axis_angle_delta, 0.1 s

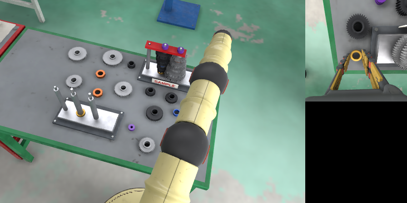R 855 -93 32, -1 -1 -100, -7 100 -1, 40. Base. Camera 19 27 1007, 53 9 -85, 29 -96 7

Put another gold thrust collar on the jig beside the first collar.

position: -0.8 0.9 3.1; rotation: 0.14 -0.99 -0.08 0.1; gripper: 3.1
base: 0.0 0.0 0.0
